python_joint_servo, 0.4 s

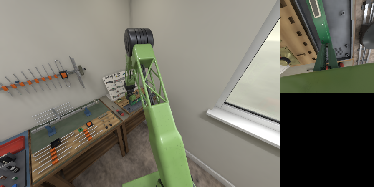R joints -4 39 111 0 29 65, 800 50 25, 1 0 -100, -87 -49 0, 8. Torso joints 555. Base. Camera 25 170 701, 79 -23 -56, -28 -96 0
arm.servo_j([-0.068, 0.688, 1.939, -0.007, 0.510, 1.133])
arm.gripper.move(0.008)
torso.move(0.555)
base.move(0.000, 0.000, 0.000)

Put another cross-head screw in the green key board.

arm.servo_j([-0.068, 0.691, 1.940, -0.006, 0.506, 1.132])
arm.gripper.move(0.000)
